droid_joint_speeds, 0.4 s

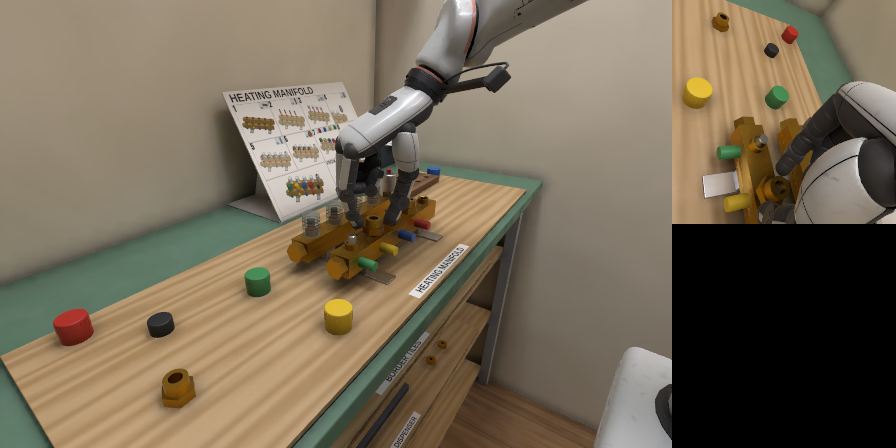R joints 7 -3 115 21 66 -100, 532 67 96, 1 -2 -100, 56 83 -1, 17, tips 22 39 176, 22 94 178, 9 62 105, -14 57 94, -30 56 85. Torso joints 325. Base. Camera 209 499 321, 63 -66 -41, -73 -68 -2

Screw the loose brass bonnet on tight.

[-0.02, 0.57, -0.67, -0.62, 1.26, -1.63, 0.87, 0.000, 0.000, 0.000, 0.000, 0.000, 0.000, 0.000, 0.000, 0.000, 0.000, 0.000, 0.000, 0.000, 0.000, 0.000, 0.000, 0.000, 0.000, 0.000]
